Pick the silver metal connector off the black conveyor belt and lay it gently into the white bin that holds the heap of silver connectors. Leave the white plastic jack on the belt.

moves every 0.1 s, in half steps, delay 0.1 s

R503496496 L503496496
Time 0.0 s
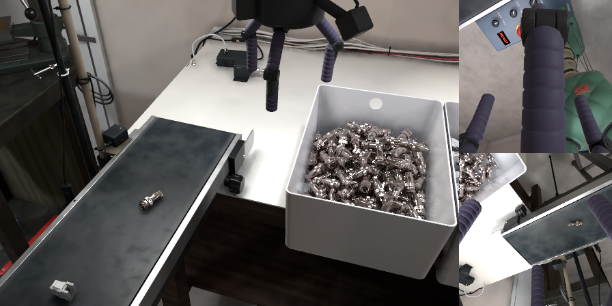C539 R517569368495600504469503405102e571485304 L443553257502600503529497596102e501486188

R498496498 L503498496
R494498499
R486502500
R477506503
R469510504500498500500
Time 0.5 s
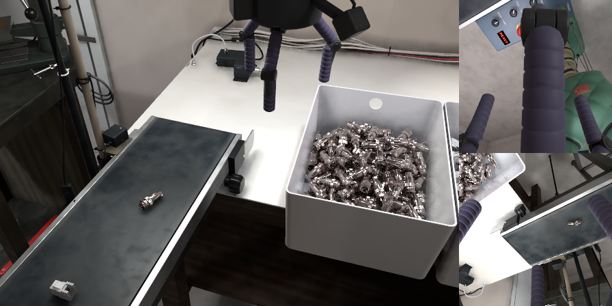C539 R516569369495600504469503405102e569486305 L443553257502600502529497596102e501486188

R459516506500496500494
R450522509
R442530512502496500493
R435534515
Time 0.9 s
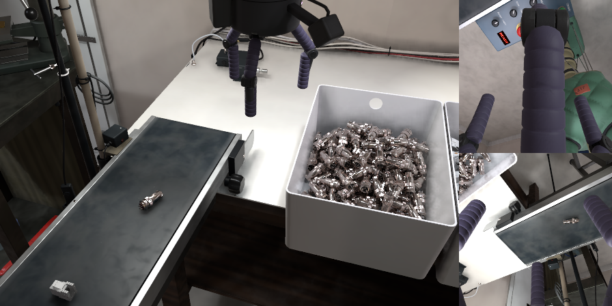C539 R508573370495600504471502404094e563491308 L443553257502600502529497596102e501486188

R429536514502496500493
R427540516
R423544517500496502494
R420548519502496502500
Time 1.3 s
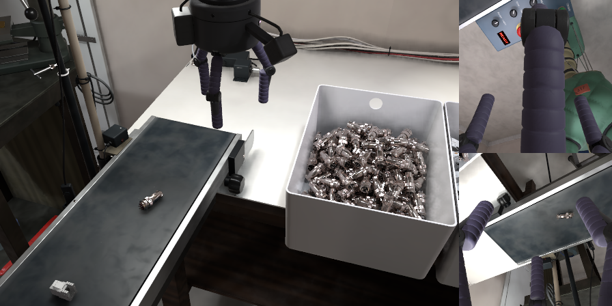C539 R496580373495600504472503404083e553500313 L443553257502600502529497596102e501486188

R418550520502496502494
R420554519502496500500
R423558517502496500493
R427562516502494500500
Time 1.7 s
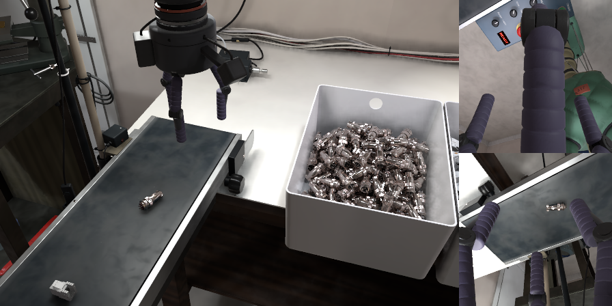C539 R482589377495600504475503403072e541513317 L443553257502600502529497596102e502486188

R433566512502494502494
R440570511
R448572511502496502494 L503496496
R456574510
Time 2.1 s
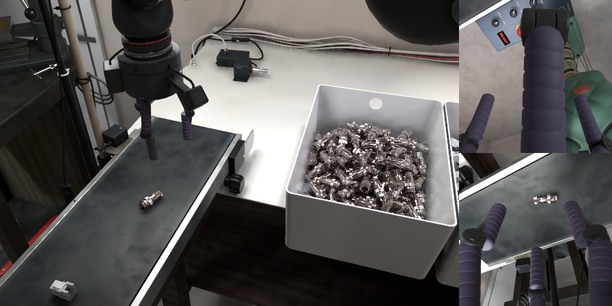C539 R471600380495600504478503403061e531529319 L443553257502600502529497596102e502486188

R462572509502496500500
R471568506
R478562501
R484554498502498502500
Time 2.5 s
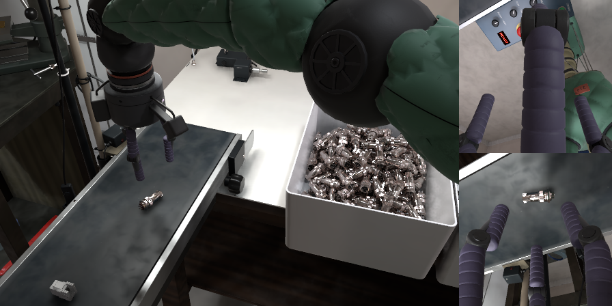C539 R464613382495600504479503402057e524545319 L443553257502600502529497596102e502486188

R490546497
R496534497500498500500
R499524496500498500500
hold
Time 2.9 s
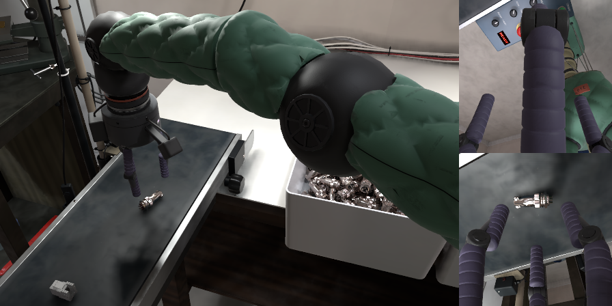C539 R462621383494600504481503402057e521556318 L443553257502600502529497596102e502486188

R503504492
hold
hold
hold
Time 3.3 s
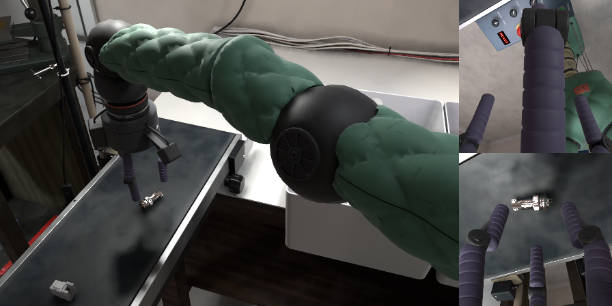C539 R461623383494600504481503402057e520558318 L443553257502600502529497596102e502486188

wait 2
R505494493
hold
R507496493500498500500
R509500493
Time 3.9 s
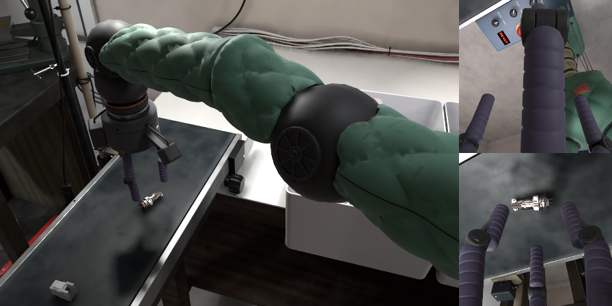C539 R461622383494600504481503402057e520558318 L443553257502600502529497596102e502486188

R513504492500496500500
R513508492500494500500
R513506492502494500500
R513508494502494500500
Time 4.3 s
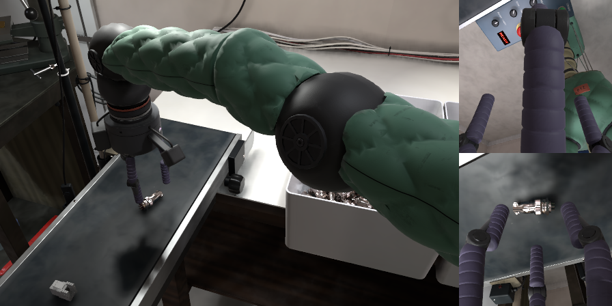C539 R462624383494600504484503401057e522554319 L443553257502600502529497596102e502486188

R511508494
R509510493500496500500
R507508495500494500500
R507510495
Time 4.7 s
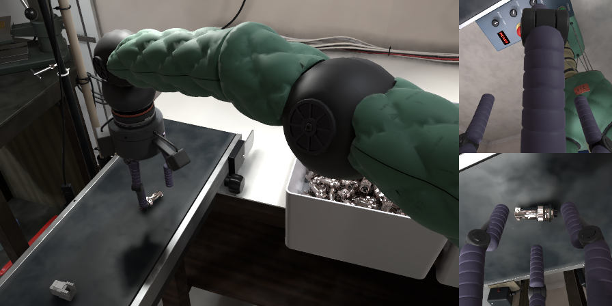C539 R463626383494600504487503401057e523553319 L443553257502600502529497596102e502486188

R507510495500496500500
R507510495
R507510495500498502500
R507510493
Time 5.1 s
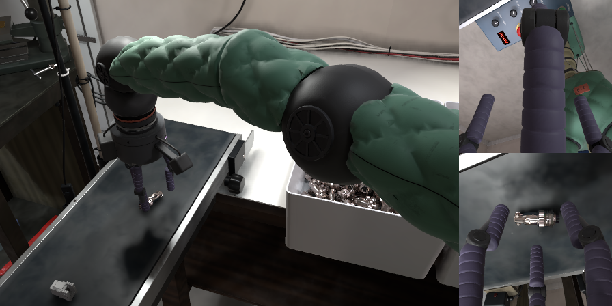C539 R463629383494600504489503401057e523554320 L443553257502600502529497596102e502486188

R507510493500498500500
R505508495
R505510495
R505508495
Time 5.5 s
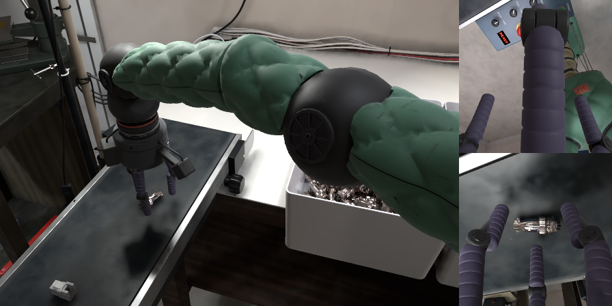C539 R464631383494600503489503401057e523556320 L443553257502600502529497596102e502486188

R505508495
R505504495
hold
hold
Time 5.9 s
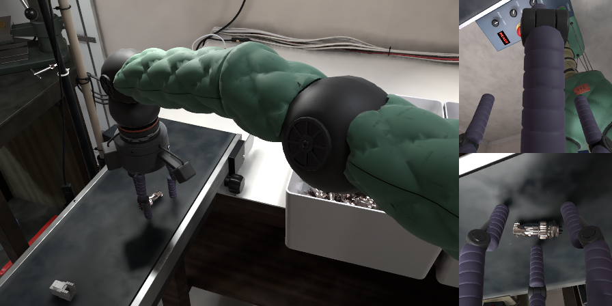C539 R464633383494600503489503401057e523557320 L443553257502600502529497596102e502486188

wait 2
R505498497502500500493
R503500496502500500485
R503500496
hold
R503498494
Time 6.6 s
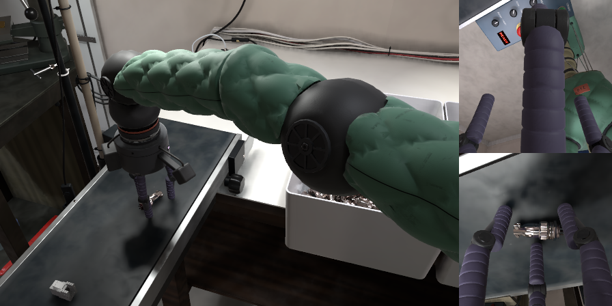C539 R464633383494600504489503401043e523558320 L443553257502600502529497596102e502486188

hold
hold
R505494495500500500468
hold
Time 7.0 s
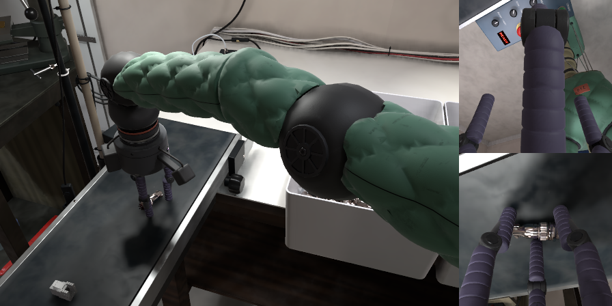C539 R463634383494600504489503401042e522559319 L443553257502600502529497596102e502486188

hold
hold
hold
hold
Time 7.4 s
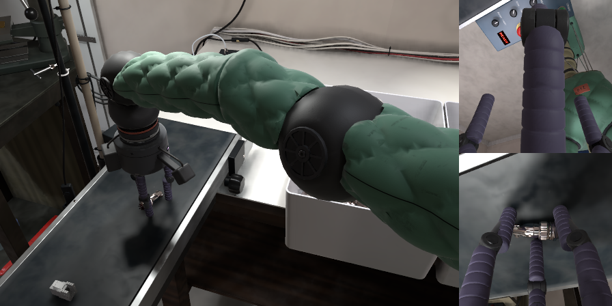C539 R464634383494600504489503401032e522559319 L443553257502600502529497596102e502486188

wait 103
R505494495
R505490495
R505486493
R505480493
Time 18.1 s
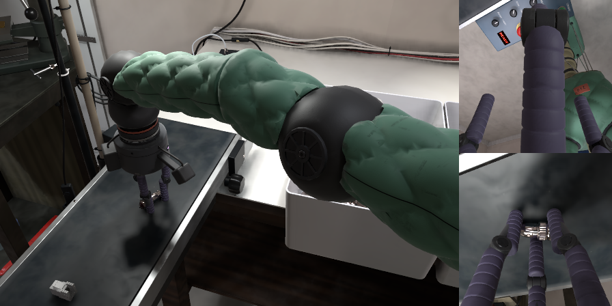C539 R464633383494600504489503401029e522558319 L443553257502600502529497596102e502486188

R505474493
R505472493
R507466493500498502500
R509462493
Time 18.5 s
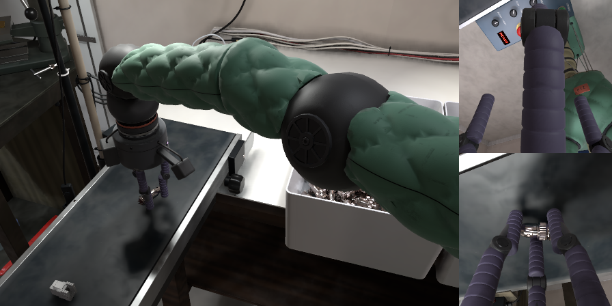C539 R464630383494600504489503401029e523554320 L443553257502600502529497596102e502486188

R511456494500494502500
R513452492500492500500
R515450492500488500500
R517448492500486500500
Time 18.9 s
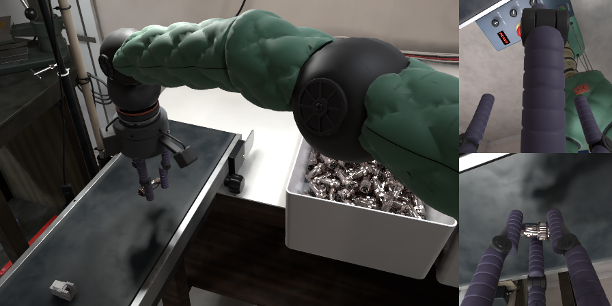C539 R465623383493600504493503400029e525545320 L443553257502600502529497596102e502486188

R523444495500482502500
R527444494498478502500
R533444495498476502500
R539444496498474502500
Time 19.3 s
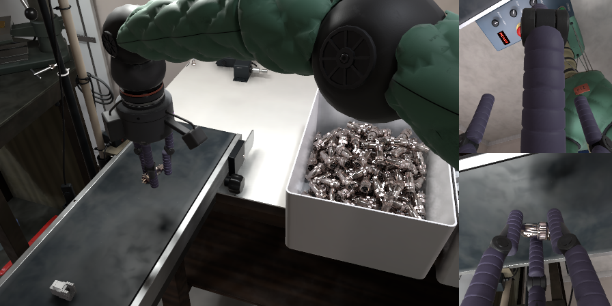C539 R468615383492600503504503400029e530535321 L443553257502600502529497596102e502486188

R545446497500470502500
R551448495500468502500
R555450496500466502500
R559454495497464504500
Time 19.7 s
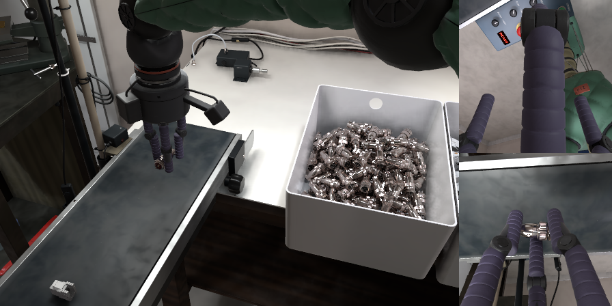C539 R475607383490600501521503402029e537524321 L443553257502600502529497596102e502486188

R563458495497462504500
R567460498499462504500
R573464497500460502500
R575468497500460502500
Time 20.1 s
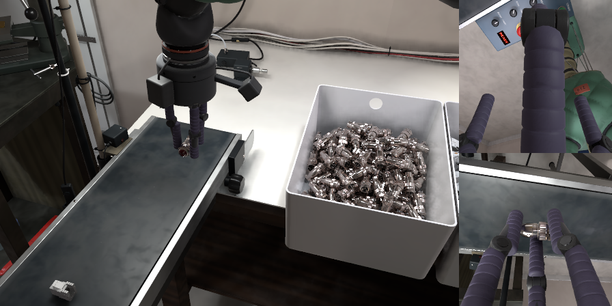C539 R485601383488599498542503409029e546514321 L443553257502600502529497596102e502486188

R579472498498458502500
R579476498497458504500
R579482499497456504500
R579484499499456504500
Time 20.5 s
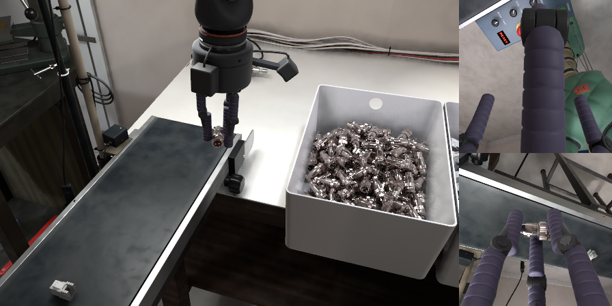C539 R497597384488599494562503422029e555507320 L443553257502600502529497596102e501486188

R579486499500456502500
R579488499500456502500
R577494499497456504500
R577500499497456504500
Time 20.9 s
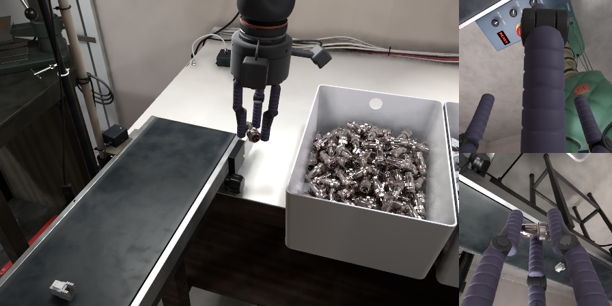C539 R509595384488599491580504440029e562503319 L443553257502600502529497596102e501486188

R575504497499458504500
R575508497499458504500
R573510497500460502500
R569514496500460502500
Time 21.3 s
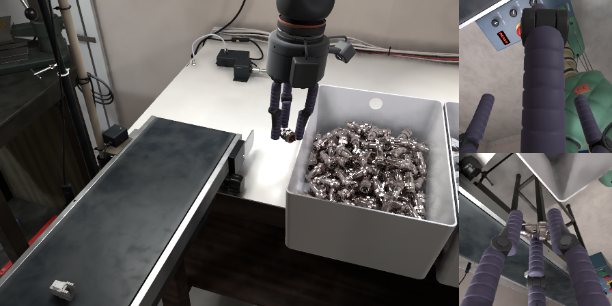C539 R521597384488598487592506462029e569501319 L443553257502600502529497596102e501486188

R565518497500462502500
R559524497500462502500
R553530496500464502500
R547532495500466502500
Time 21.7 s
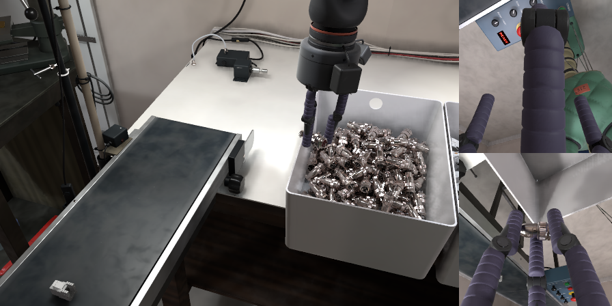C539 R531601384490598484598507484029e573501320 L443553257502600502529497596102e501486188

R541534494500468502500
R535536495500472502500
R529538494500474502500
R525540494500476502500
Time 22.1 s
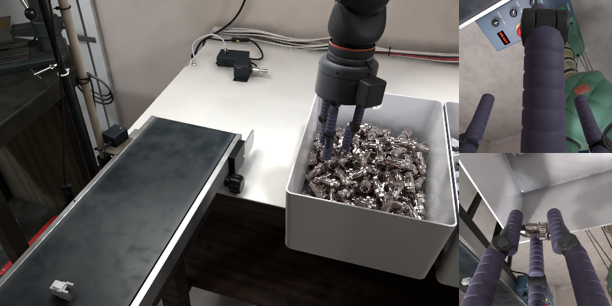C539 R537607383492598482600508502029e575503321 L443553257502600502529497596102e501486188

R519538493500478502500
R513534492500482502500
R509528493500486502500
R505524493500490502500
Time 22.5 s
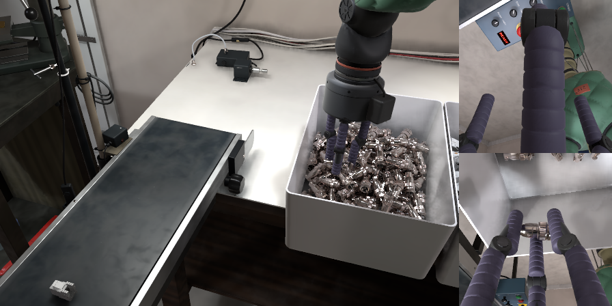C539 R540614383493598480599510514029e575506323 L443553257502600502529497596102e501486188

R503520494500492500500
R501516496
R501510496
R501504496
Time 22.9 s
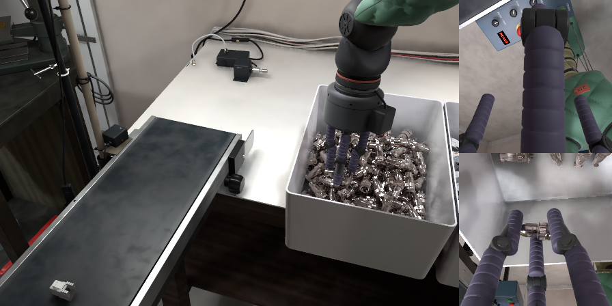C539 R540618382494598480598510518029e574508324 L443553257502600502529497596102e501486188

R503500496
R503498496
hold
hold
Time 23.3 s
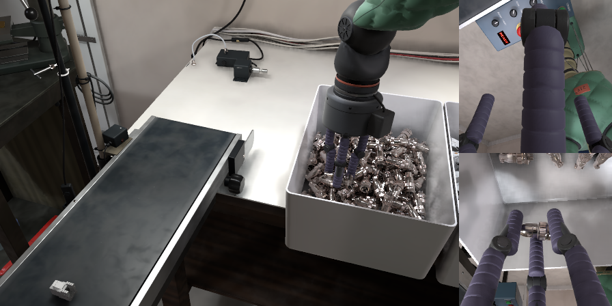C539 R540619382494598480598510518029e574508324 L443553257502600502529497596102e501486188

hold
hold
R501494496
R503492494
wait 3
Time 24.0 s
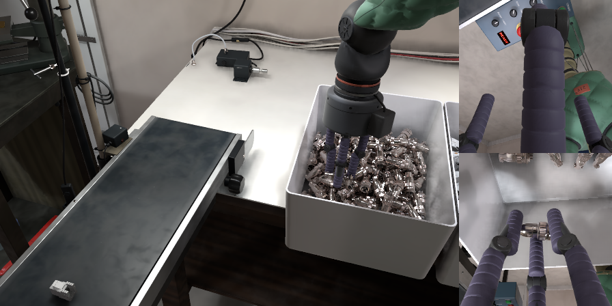C539 R540618381494598480598510518029e575508324 L443553257502600502529497596102e501486188

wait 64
R501500496
R501506496
R501514494
R501522494500502500500
